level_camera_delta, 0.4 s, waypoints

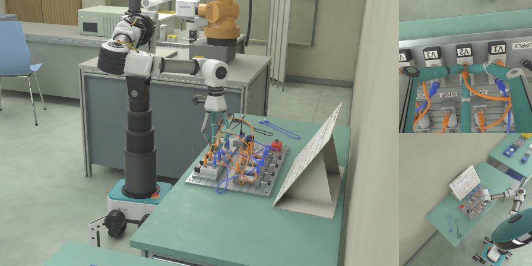R 78 707 1720, 3 100 -3, 80 0 60, 6, tips 0 -9 197, 7 5 198, -9 6 198. Base. Camera 787, 1 36 93, 100 -3 0

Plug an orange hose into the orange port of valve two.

R498512500501500496508t500515494i478487490m523486489
